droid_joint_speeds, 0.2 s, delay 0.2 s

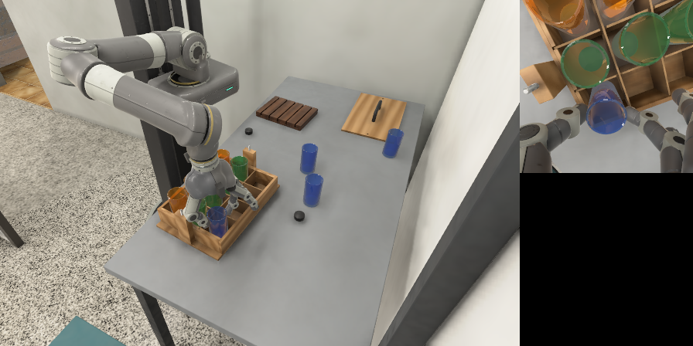R joints 87 76 86 100 -104 98 -94, 515 -314 101, 2 6 -100, 26 96 7, 43, tips 0 -35 175, 30 95 176, 0 32 178, -30 95 176. Torso joints 780. Base. Camera 968 -676 741, -49 57 -66, 76 65 0

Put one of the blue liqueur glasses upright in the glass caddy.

[0.00, 0.00, 0.00, 0.00, 0.00, 0.00, 0.00, 0.67, 0.000, -0.015, 0.000, 0.000, 0.000, 0.000, 0.000, 0.017, -0.002, 0.000, 0.000, 0.000, 0.000, 0.000, 0.000, 0.00]
